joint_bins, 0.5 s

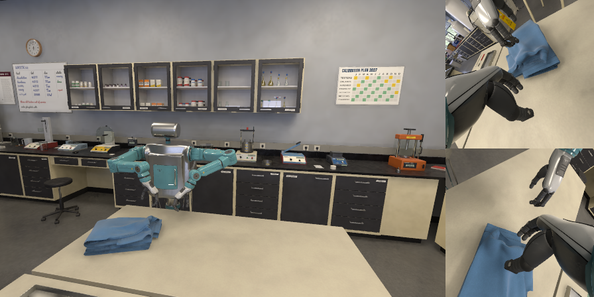R joints 89 7 -82 80 87 -82 -17, 453 30 212, -1 -39 -92, 1 92 -39, 64, tips 15 7 124, 21 86 126, 4 86 125. L joints 111 68 -123 125 78 -41 11, 407 236 166, -6 7 -100, -66 74 10, 51, tips 15 -14 125, 21 -80 125, 4 -80 125. Torso joints 340. Base. Camera 1601 683 778, -97 -15 -18, -16 99 1

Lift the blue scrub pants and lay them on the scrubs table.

122 115 120 117 121 129 130 169 128 128 128 128 128 128 128 128 128 128 128 128 128 128 128 128 136 128 128 128 128 128 128 128 128 128 128 128 128 128
